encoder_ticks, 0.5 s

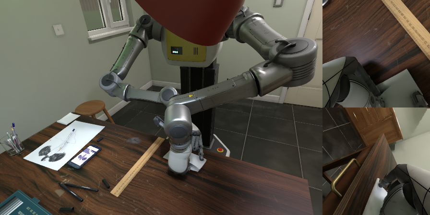R joints 52 19 -85 106 11 -55 18, 519 161 13, 50 1 -86, 8 100 5, 74, tips 9 -10 133, 16 112 134, 6 47 80, -11 43 72. L joints 70 47 -85 98 86 -74 65, 563 164 16, -71 0 -71, -71 0 71, 0, tips 17 -41 136, 18 -54 135, 7 -48 68, -11 -46 60. Torso joints 675. Camera 995 354 522, -74 -45 -50, -48 87 -9
2644,2267,1084,3259,2171,1428,2255,74,9,-10,133,16,112,134,6,47,80,-11,43,72,2839,2580,1076,3161,3024,1204,2783,0,17,-41,136,18,-54,135,7,-48,68,-11,-46,60,675

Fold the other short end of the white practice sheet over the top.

2661,2235,1090,3247,2185,1406,2257,74,9,-10,133,17,112,134,6,47,80,-11,43,72,2837,2579,1075,3160,3023,1205,2782,0,19,-60,130,20,-42,131,7,-48,68,-11,-46,60,675
